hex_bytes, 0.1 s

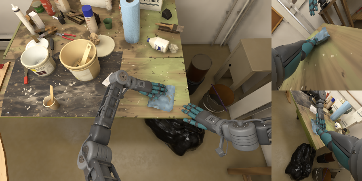R 258 717 182, 9 100 2, -59 4 81, 29, tips 55 104 75, 27 142 97, 4 153 102, -17 145 97. L 38 819 395, 20 97 10, -98 20 7, 29, tips 56 -104 74, 27 -143 97, 4 -153 102, -17 -145 97. Base. Camera 1587, -3 89 46, 100 4 0

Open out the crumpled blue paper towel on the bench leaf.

7BF87C8237D57FC733B3A800800800800800800800800800800800800800800800800800800D9A800800800800800800800800800800800800800800800
